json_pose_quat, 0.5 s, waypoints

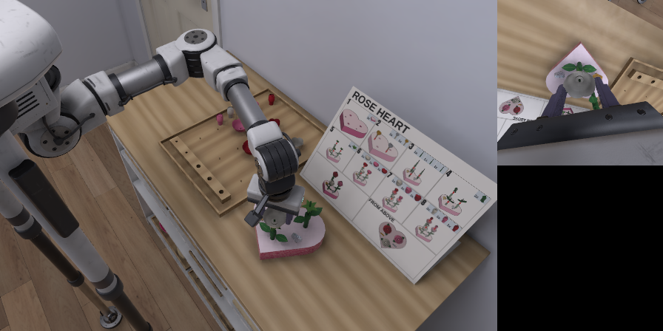R 421 -442 147, 13 2 -99, -21 98 0, 54. Base. Camera 3 -637 858, 55 35 -76, 54 -84 0
{"arm": {"position": [0.421, -0.442, 0.147], "rotation": [0.068, -0.107, 0.992, 0.005], "gripper": 0.054}, "base": [0.000, 0.000, 0.000]}

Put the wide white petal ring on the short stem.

{"arm": {"position": [0.421, -0.442, 0.139], "gripper": 0.065}, "base": [-0.001, 0.000, 0.000]}
